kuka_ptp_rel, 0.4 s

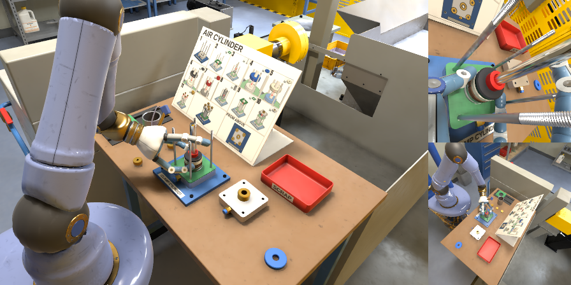R joints -20 32 29 136 -82 80 -122, 422 52 79, 57 -69 -44, -65 -71 27, 83, tips 0 -47 147, 71 41 147, -17 12 147. Torso joints 504. Base. Camera 1 -407 646, 57 52 -64, 69 -72 3

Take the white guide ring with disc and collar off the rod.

PTP_REL {A1 0.08, A2 -0.41, A3 0.10, A4 0.04, A5 0.19, A6 -0.04, A7 -0.36}
GRIP(68.5)
